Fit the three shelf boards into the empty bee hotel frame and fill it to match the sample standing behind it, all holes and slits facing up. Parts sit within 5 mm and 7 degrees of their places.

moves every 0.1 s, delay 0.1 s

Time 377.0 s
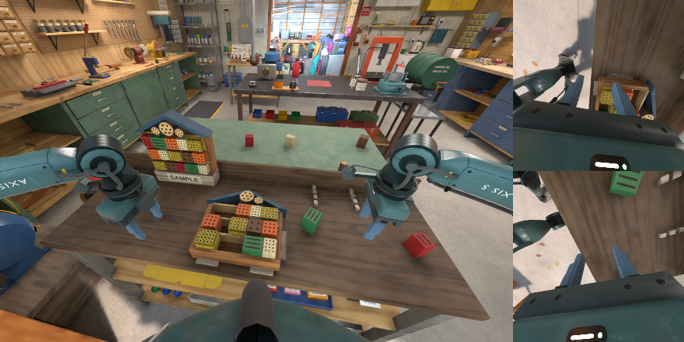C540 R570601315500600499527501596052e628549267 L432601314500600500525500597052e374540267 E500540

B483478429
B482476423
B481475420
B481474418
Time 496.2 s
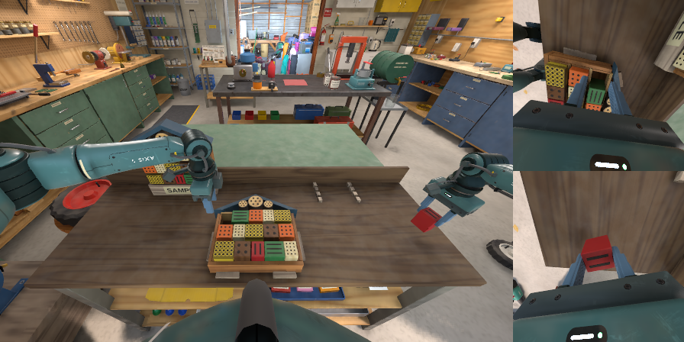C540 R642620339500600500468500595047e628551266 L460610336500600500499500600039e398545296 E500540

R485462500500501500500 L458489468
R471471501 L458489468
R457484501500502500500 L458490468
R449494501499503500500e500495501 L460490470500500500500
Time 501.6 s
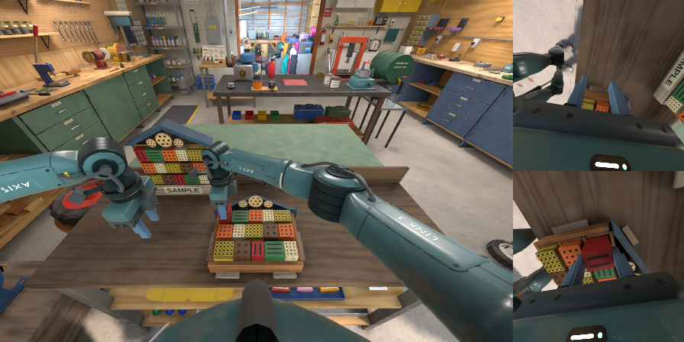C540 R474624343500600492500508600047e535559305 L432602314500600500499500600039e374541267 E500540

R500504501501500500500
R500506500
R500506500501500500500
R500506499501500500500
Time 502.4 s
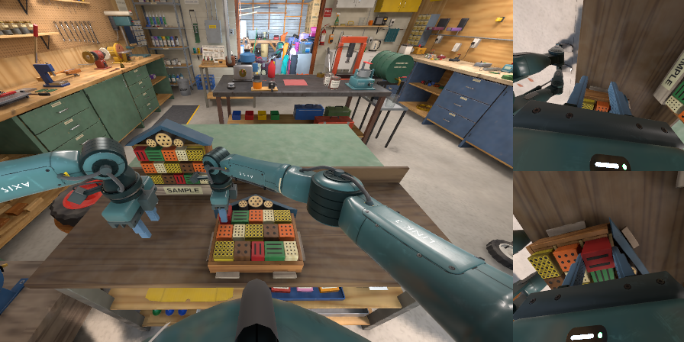C540 R474628343500600495500505600047e536562305 L432602314500600500499500600039e374541267 E500540

R500505500
R500505499501500500500
R500506499
R500506499502500500500
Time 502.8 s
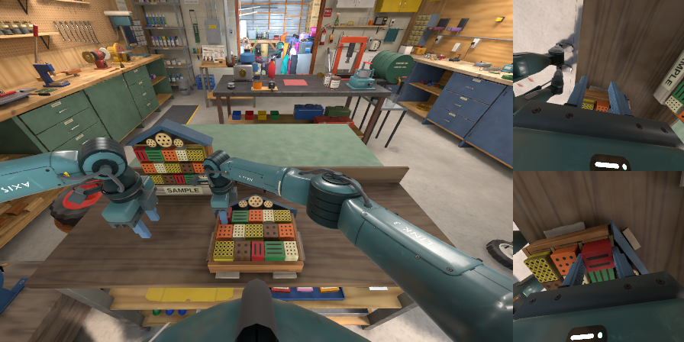C540 R474631343500600496500504600047e536563304 L432602314500600500499500600039e374541267 E500540

R500505499502500500500
R500505499502500500500
R500506499502500500500
R500506500
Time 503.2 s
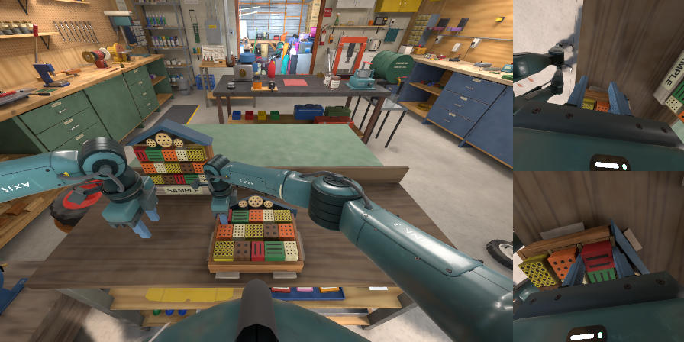C540 R474633342500600498500502600047e537564304 L432602314500600500499500600039e374541267 E500540

R500503500
hold
hold
R500503501500500500515
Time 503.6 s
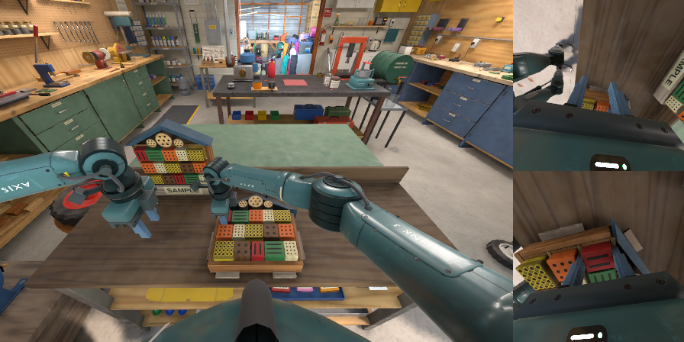C540 R474634342500600499500501600047e536564304 L432602314500600500499500600039e374541267 E500540

R500503501500500500505
hold
R500499500
R500493500
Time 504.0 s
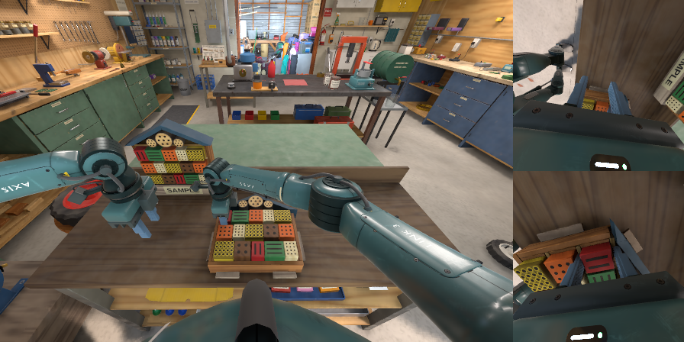C540 R474634342500600499500501600052e536564304 L432602314500600500499500600039e374541267 E500540

R500485500
R500476500
R502471500
R510467497
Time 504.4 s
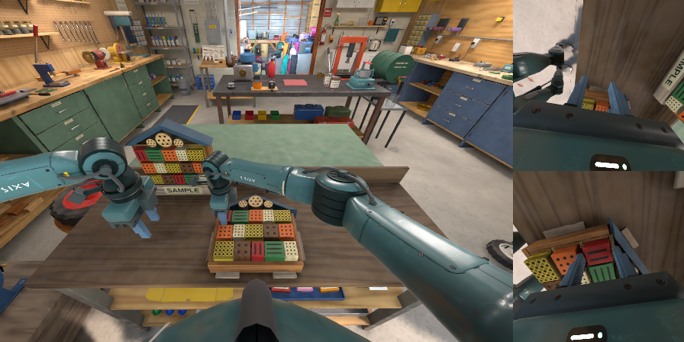C540 R474625343500600500500500600052e539560306 L432602314500600500499500600039e374541267 E500540

R521469494
R535477490
R545487487
R551492485
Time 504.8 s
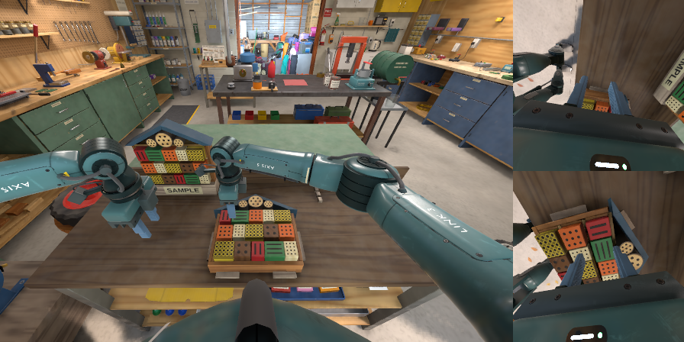C540 R487616339500600500500500600052e556556309 L432602314500600500499500600039e374541267 E500540

R551492485e555502496
R551492484
R551493484
R552493485
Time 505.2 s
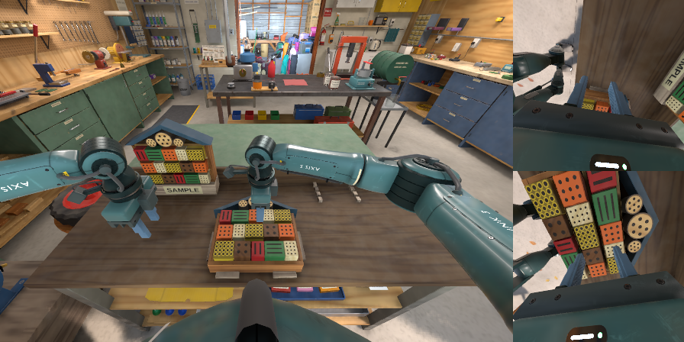C540 R508612332499600500500500600052e579556307 L432602314500600500499500600039e374541267 E500540

R551493485
R551493484500500499500
R552492484
R552492485
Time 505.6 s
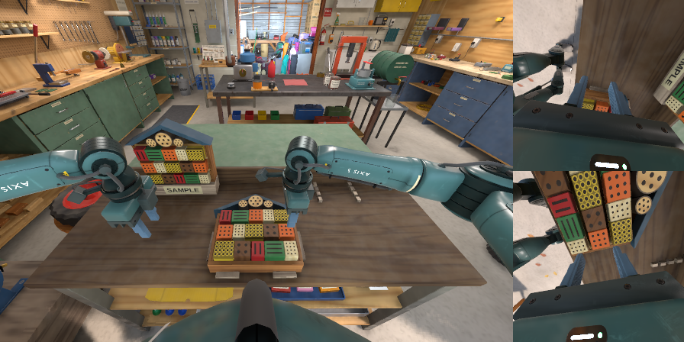C540 R530608326500600500500500600052e599554298 L432602314500600500499500600039e374541267 E500540

R551492485
R550493485
R550493485
R550492485
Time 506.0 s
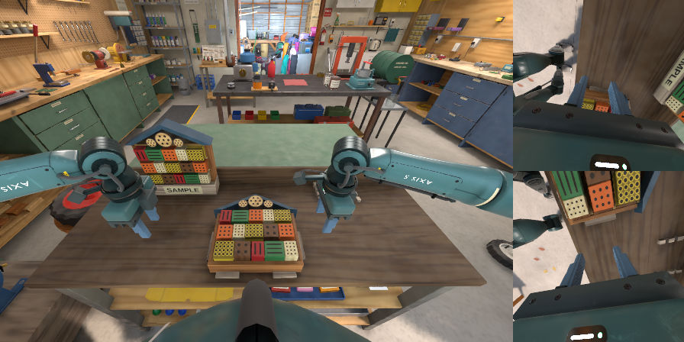C540 R551605320500600500500500600052e617551284 L432602314500600500499500600039e374541267 E500540

R549492485
R540494487
R530495491
R516497496
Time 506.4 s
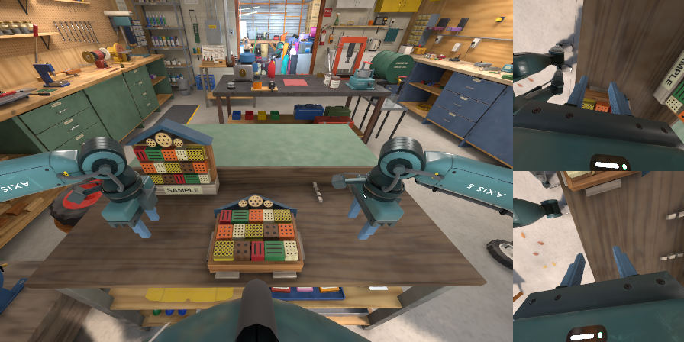C540 R568602315500600500500500600052e627547269 L432602314500600500499500600039e374541267 E500540

R505499499
hold
R500500500
hold
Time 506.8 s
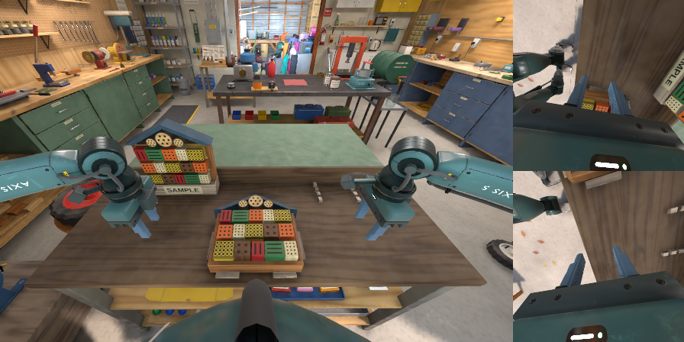C540 R569602315500600500500500600052e628547267 L432602314500600500499500600039e374541267 E500540

hold
hold
hold
hold
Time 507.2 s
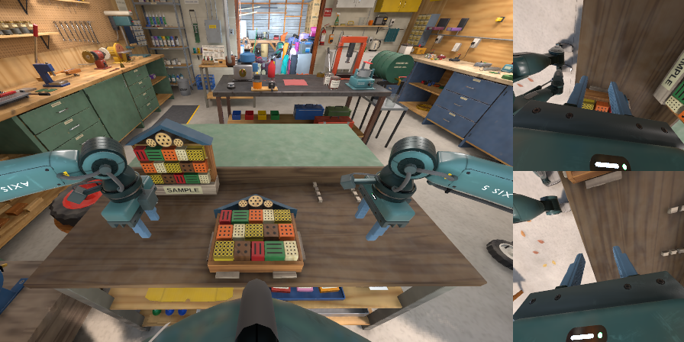C540 R569602315500600500500500600052e628547268 L432602314500600500499500600039e374541267 E500540

done
